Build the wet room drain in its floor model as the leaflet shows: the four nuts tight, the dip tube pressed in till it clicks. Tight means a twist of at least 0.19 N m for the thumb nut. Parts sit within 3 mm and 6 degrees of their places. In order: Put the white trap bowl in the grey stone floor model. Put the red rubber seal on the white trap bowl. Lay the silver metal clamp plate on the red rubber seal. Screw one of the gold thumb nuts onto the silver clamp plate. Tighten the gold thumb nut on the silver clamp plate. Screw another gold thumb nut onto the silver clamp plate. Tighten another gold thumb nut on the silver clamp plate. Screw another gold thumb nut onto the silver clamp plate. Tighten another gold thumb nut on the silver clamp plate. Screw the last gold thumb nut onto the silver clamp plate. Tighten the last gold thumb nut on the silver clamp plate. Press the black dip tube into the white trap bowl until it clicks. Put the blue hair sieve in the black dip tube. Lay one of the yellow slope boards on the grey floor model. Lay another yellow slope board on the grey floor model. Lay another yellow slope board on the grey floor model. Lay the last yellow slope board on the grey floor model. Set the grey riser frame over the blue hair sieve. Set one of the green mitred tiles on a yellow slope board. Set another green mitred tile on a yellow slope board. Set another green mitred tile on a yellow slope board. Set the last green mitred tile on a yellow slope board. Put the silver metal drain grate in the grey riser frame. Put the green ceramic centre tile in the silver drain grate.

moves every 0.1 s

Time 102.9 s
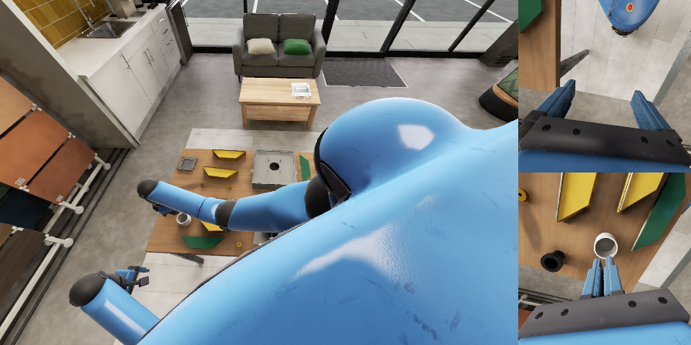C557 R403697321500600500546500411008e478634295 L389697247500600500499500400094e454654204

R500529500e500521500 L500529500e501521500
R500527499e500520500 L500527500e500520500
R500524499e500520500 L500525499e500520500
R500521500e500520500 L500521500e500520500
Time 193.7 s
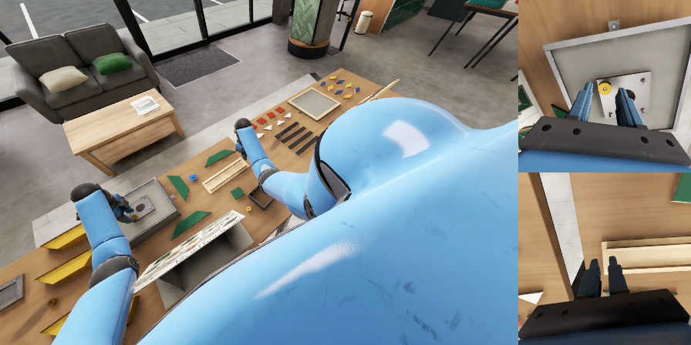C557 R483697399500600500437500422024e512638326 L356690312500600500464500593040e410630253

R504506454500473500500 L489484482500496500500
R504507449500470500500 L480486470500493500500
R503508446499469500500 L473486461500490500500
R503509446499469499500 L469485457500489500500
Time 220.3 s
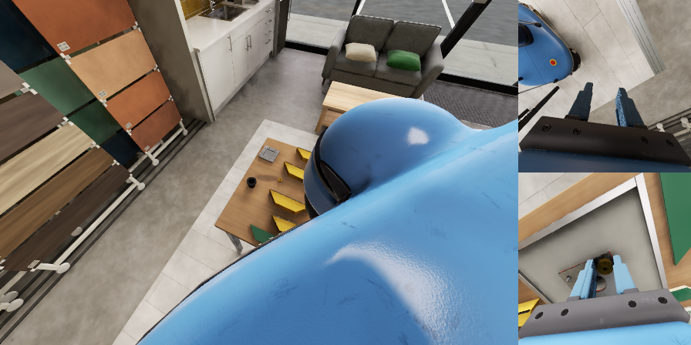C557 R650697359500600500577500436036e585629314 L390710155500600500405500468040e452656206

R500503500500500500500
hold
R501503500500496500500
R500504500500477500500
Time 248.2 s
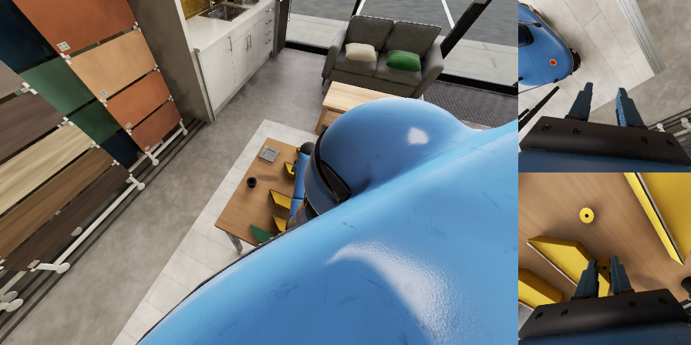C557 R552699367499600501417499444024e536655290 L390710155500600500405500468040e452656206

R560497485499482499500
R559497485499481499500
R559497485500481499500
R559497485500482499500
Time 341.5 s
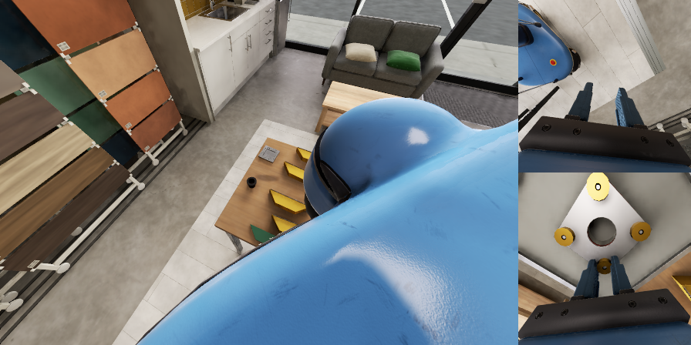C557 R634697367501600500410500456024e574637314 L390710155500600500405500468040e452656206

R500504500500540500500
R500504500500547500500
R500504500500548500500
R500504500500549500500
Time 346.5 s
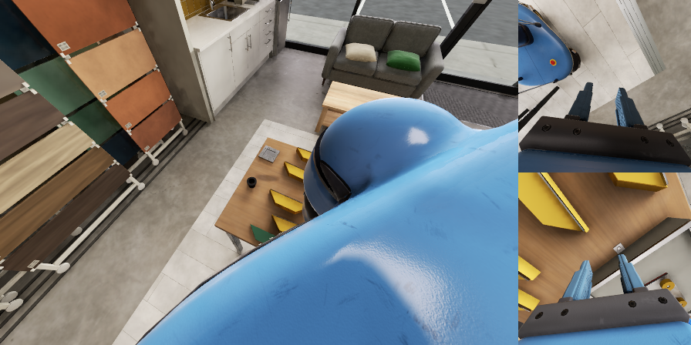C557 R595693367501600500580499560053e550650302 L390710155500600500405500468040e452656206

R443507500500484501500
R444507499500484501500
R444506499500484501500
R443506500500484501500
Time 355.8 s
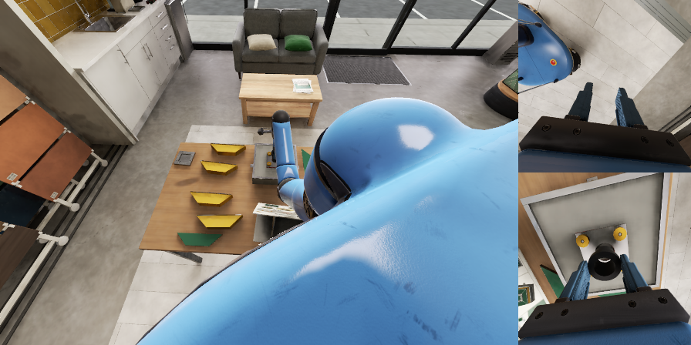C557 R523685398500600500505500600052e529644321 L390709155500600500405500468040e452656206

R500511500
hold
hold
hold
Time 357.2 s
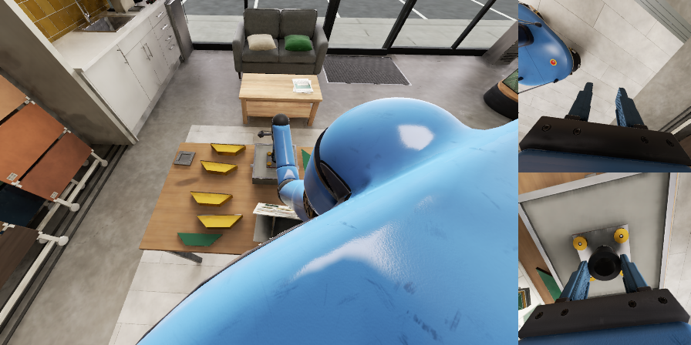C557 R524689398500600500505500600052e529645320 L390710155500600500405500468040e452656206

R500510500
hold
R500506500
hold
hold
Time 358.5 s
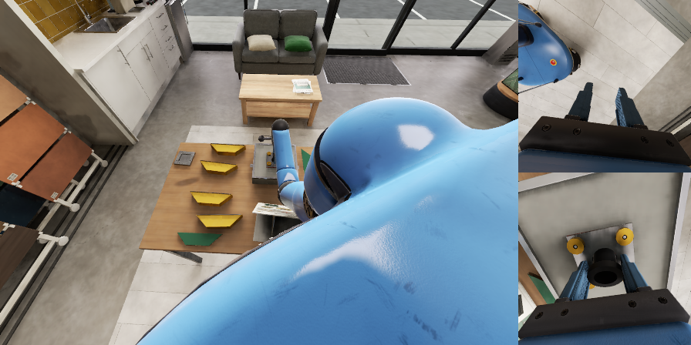C557 R524696399500600502506498600052e529646319 L390710156500600500405500468040e452656207

R496518501
hold
hold
R496515501
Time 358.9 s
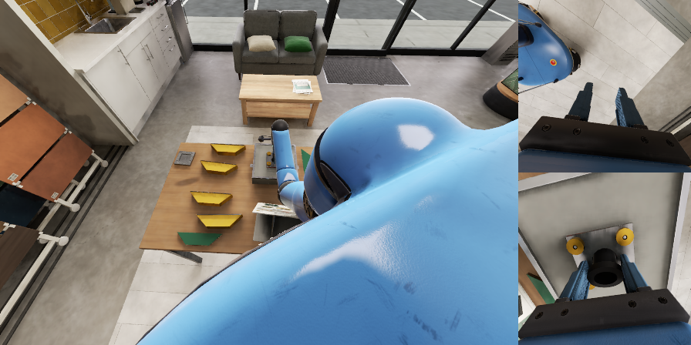C557 R524696400501600502506498600052e529646320 L390710156500600500405500468040e452656208

R496512501
R496511501
hold
hold
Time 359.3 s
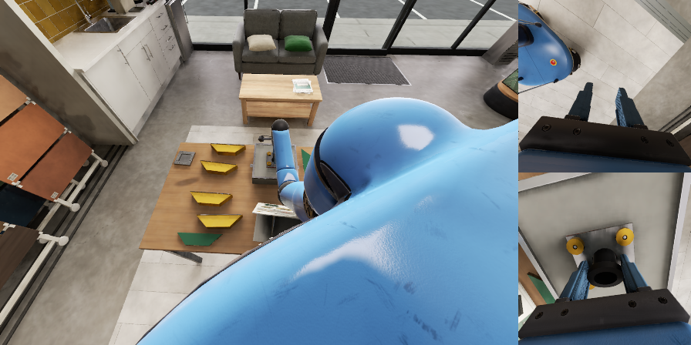C557 R524696399501600502506498600052e529646319 L390710156500600500405500468040e452656207

R496506501
R496502501
R496501501
hold
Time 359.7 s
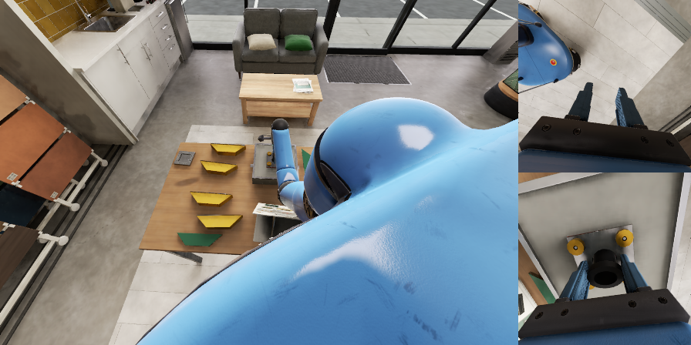C557 R524695398501600500505500600052e529645318 L390709155500600500405500468040e452656206

R497502500
hold
R498504500
R498508500
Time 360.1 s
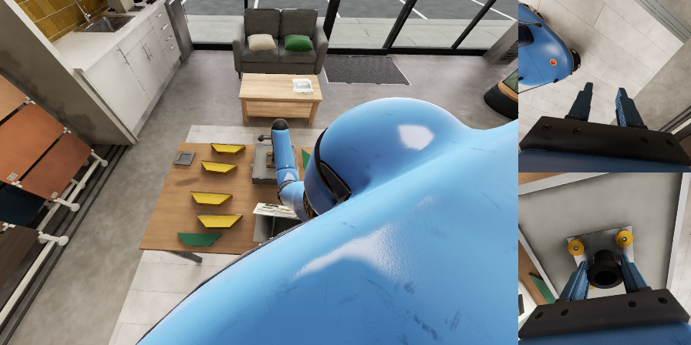C557 R524695398500600501505499600052e529646318 L390709155500600500405500468040e452656206

R498513500
R499515500
R499517501
R498519501
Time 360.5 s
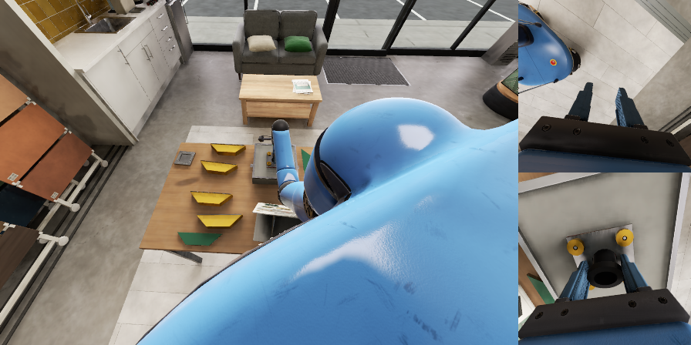C557 R524696400500600503506497600052e530646320 L390710156500600500405500468040e452656208

R498520501
R497520501
hold
hold
R496517501
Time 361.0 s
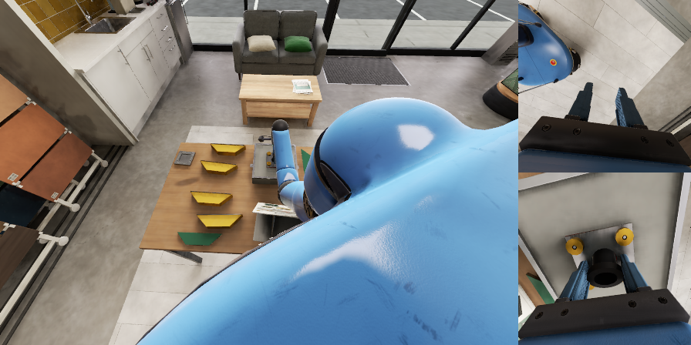C557 R524696400501600502506498600052e529645320 L390710156500600500405500468040e452656208

R496515500
R496513500
R496511500
R496510501
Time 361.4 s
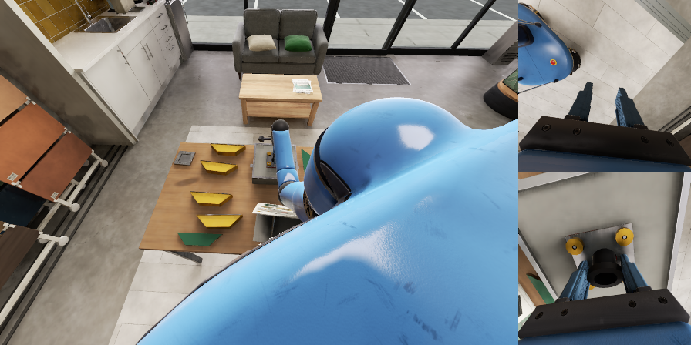C557 R524696399501600502506498600052e529646319 L390710156500600500405500468040e452656207

hold
hold
R496505500
R496501500
R496500500
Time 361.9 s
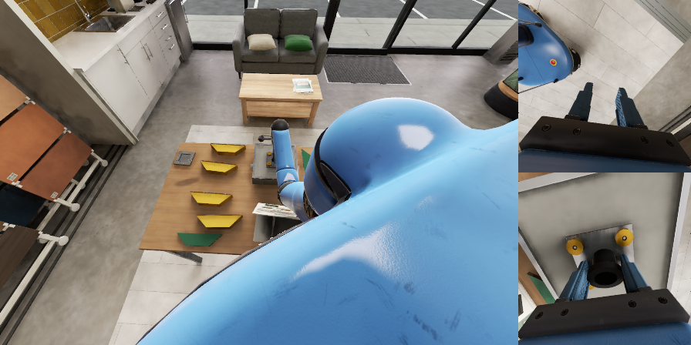C557 R524696398501600501505499600052e529646318 L390709155500600500405500468040e452656206

hold
hold
hold
R498508500
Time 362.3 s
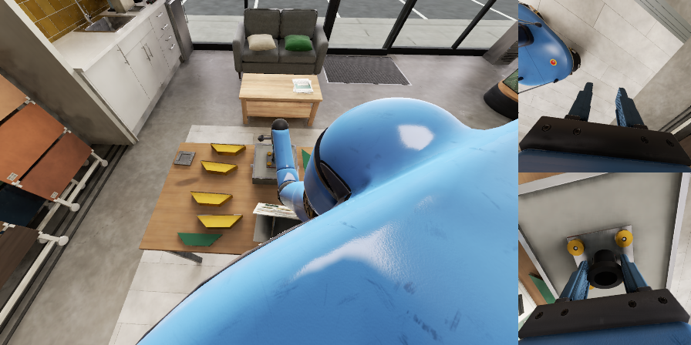C557 R524695398500600501505499600052e529646318 L390709155500600500405500468040e452656206

R498514500
R499516500
R499519500
R498521500
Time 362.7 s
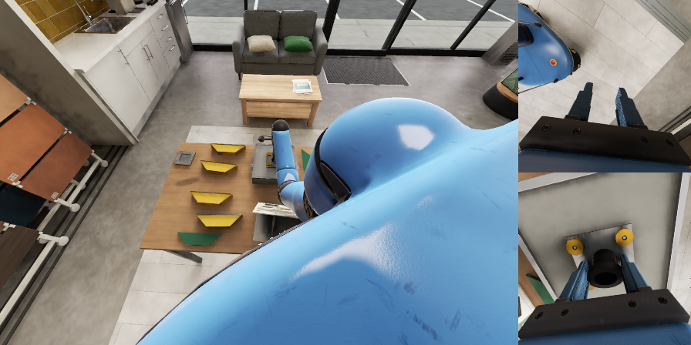C557 R524696400500600503506497600052e530646320 L390710156500600500405500468040e452656208

R497523500
hold
hold
hold
R496519500
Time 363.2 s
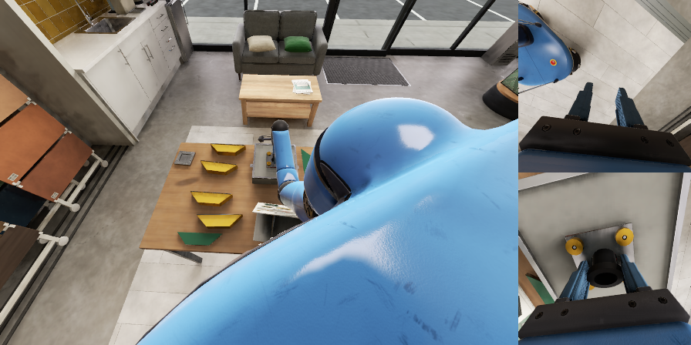C557 R524696400501600503506497600052e529646321 L390710156500600501405500468040e452656208

R496516500
R496513500
R496511500
R496510500
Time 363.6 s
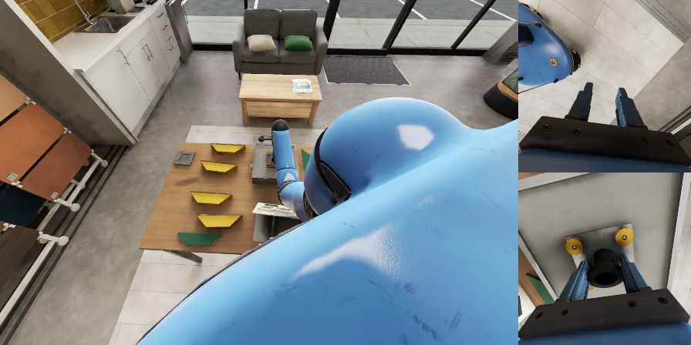C557 R524696399501600502506498600052e529646319 L390710156500600500405500468040e452656207

hold
hold
R496505500
R496500500
R496500500
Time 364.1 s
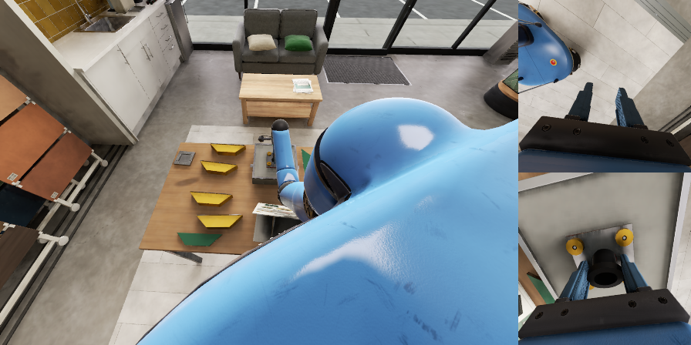C557 R524696398501600502506498600052e529646318 L390709155500600500405500468040e452656206

hold
hold
R498502500
hold
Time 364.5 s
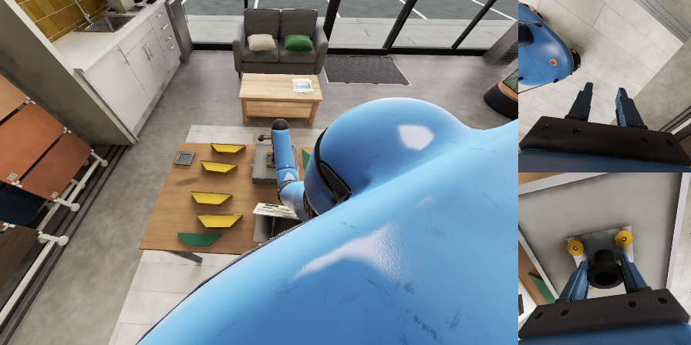C557 R524695398500600501505499600052e529645318 L390709155500600500405500468040e452656206

R499500500
R500498499
R500496499
R501495499
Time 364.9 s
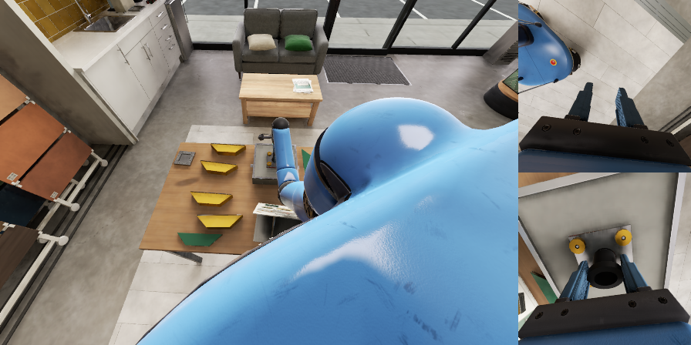C557 R524694398500600501505499600052e530645318 L390709155500600500405500468040e452656206

R501495500
R501496501
R501499501
hold
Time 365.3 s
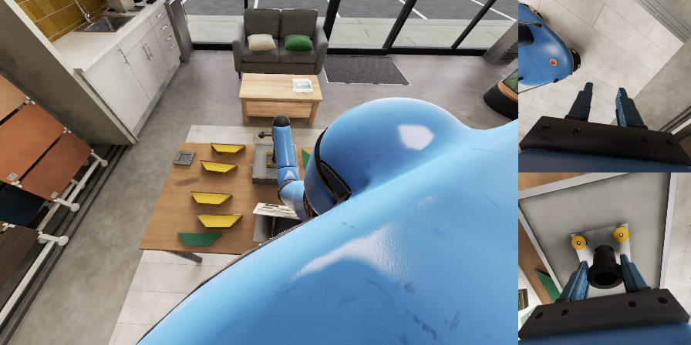C557 R524690398500600501505499600052e530645319 L390709155500600500405500468040e452656206

hold
hold
R499502507499500492500
R499501515498500484500
R498501526498500481500
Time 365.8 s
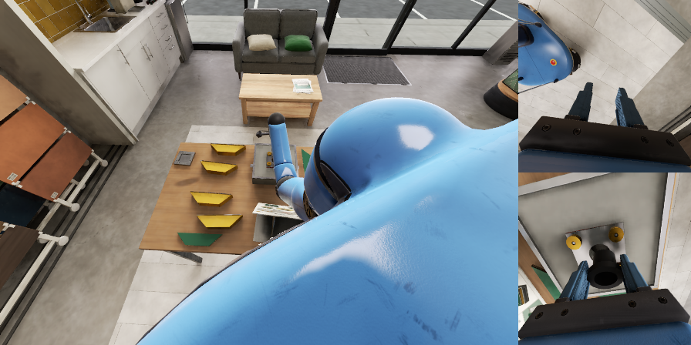C557 R524689402511599499505500600051e527643324 L390709155500600500405500468040e452656206

R499502533499500483500
R500503535500499490500
R502507532
R502513522501500500500
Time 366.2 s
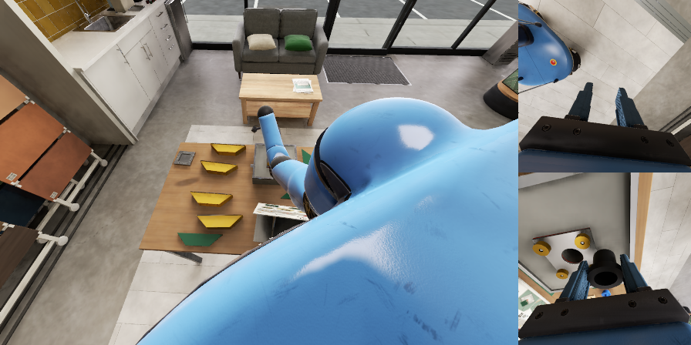C557 R525690416528596498505501600051e522630338 L391710155500600500405500468040e453656206

R501517510
R500517503
R500513501500500500522
R500509500500500500500
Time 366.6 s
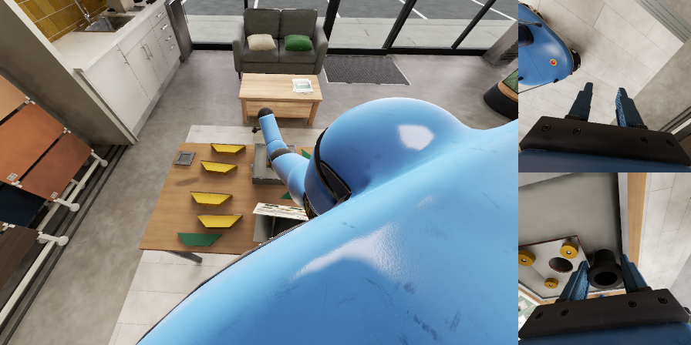C557 R524695419528596498505501600051e521627342 L390709155500600500405500468040e452656206

hold
hold
hold
hold
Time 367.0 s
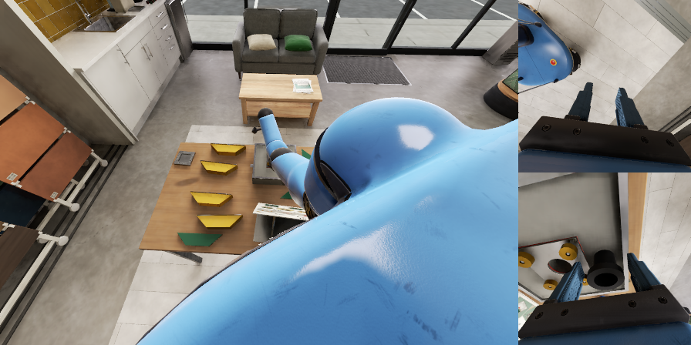C557 R525695419528596498505500600073e521627342 L390709155500600500405500468040e452656206

R500501500
R500491500500500502500
R500481499500500506500
R500478499501500513500
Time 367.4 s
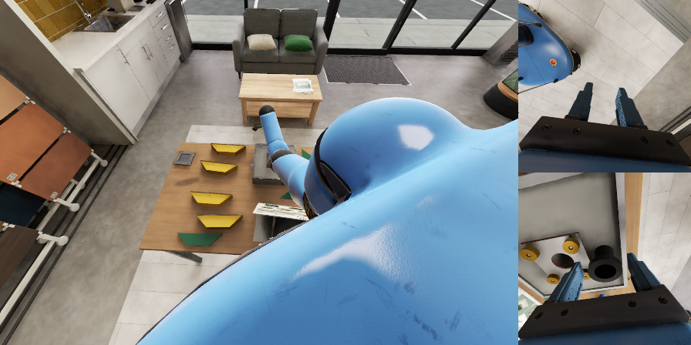C557 R525690419524597498505501600073e523628341 L391710155500600500405500468040e452656206

R500481500501500518500
R501488500501500516500
R500493501501500511500
R499499500500500506500
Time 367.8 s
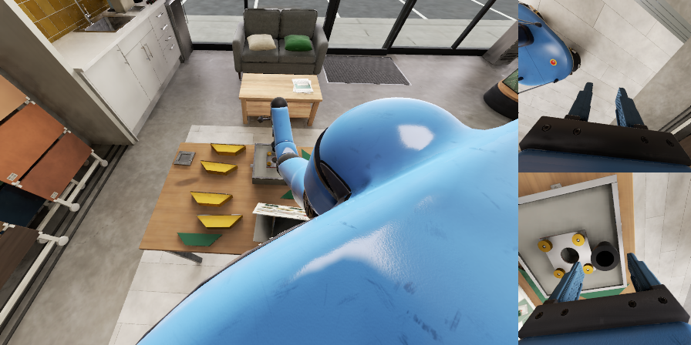C557 R524682419501600500505500600073e528631339 L390709155500600500405500468040e452656206

hold
hold
hold
R501513500
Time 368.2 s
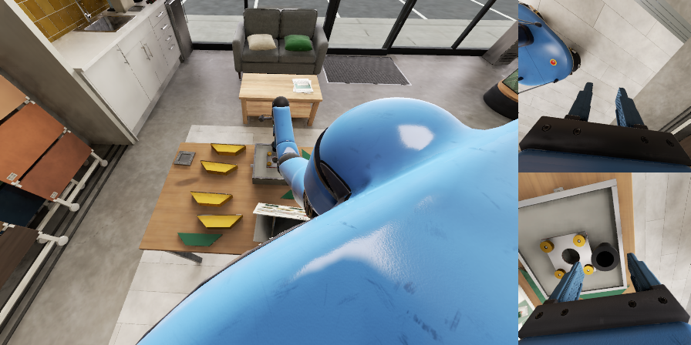C557 R524682419500600500505500600073e529631339 L391710155500600500405500468040e452656206

R502522500
R502523500
R501518501
R500512500
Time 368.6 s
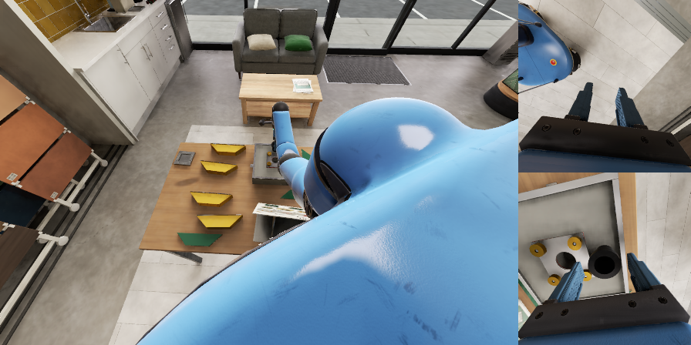C557 R525689419500600500505500600073e529631339 L390709155500600500405500468040e452656206

hold
hold
R500503500500500500460
R500503500500500500460
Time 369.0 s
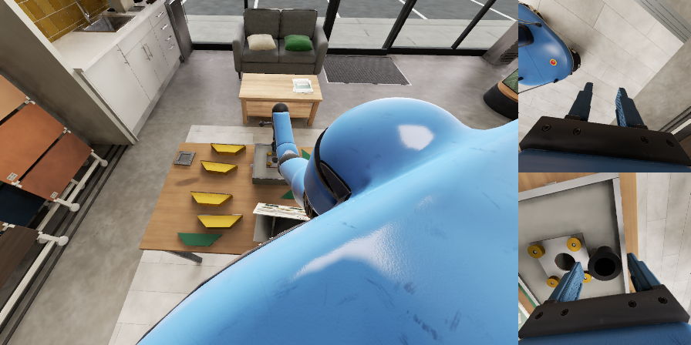C557 R525690419500600500505500600073e529631339 L390710155500600500405500468040e452656206

R500503500500500500460
R500504500
R500504500500500500460
R500504500500500500490
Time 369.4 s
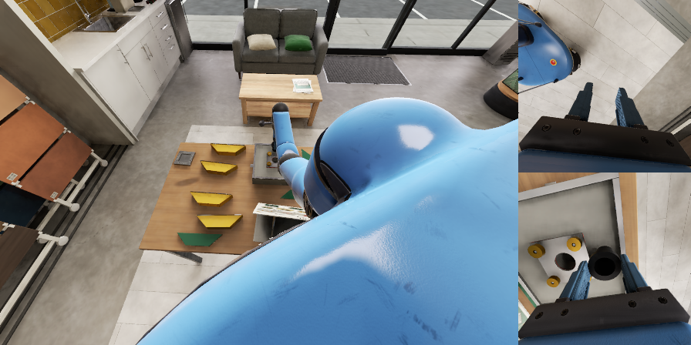C557 R525690419500600500505500600051e529631339 L390710155500600500405500468040e452656206

R500503500500500500490
R500495500500500500490
R500487500
R500487500
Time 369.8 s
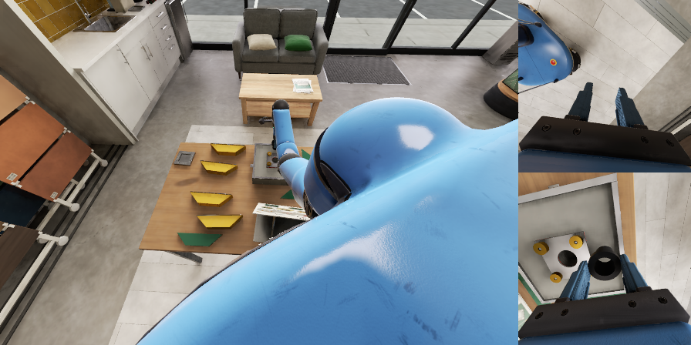C557 R525685419500600500505500600051e529631339 L390709155500600500405500468040e452656206

R500492499
R500497500
hold
R500504500
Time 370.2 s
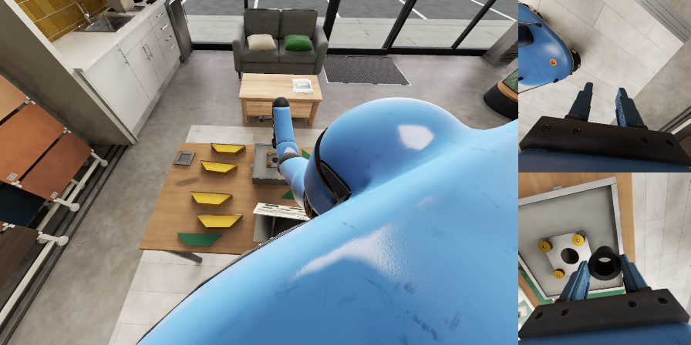C557 R525683419500600500505500600051e529630339 L390710155500600500405500468040e452656206

hold
R500504498
R499504488
R499503476
